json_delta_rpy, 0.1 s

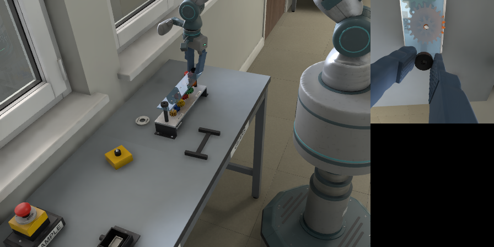R 560 184 129, 9 0 -100, 100 3 9, 25. Base. Camera -342 1108 858, 57 -55 -61, -73 -68 -8

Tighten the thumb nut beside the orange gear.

{"arm": {"position": {"x": -0.1, "y": -1.3, "z": 0.0}, "rotation": {"roll": 0.0, "pitch": 0.0, "yaw": -5.2}, "grip": 0.00}}
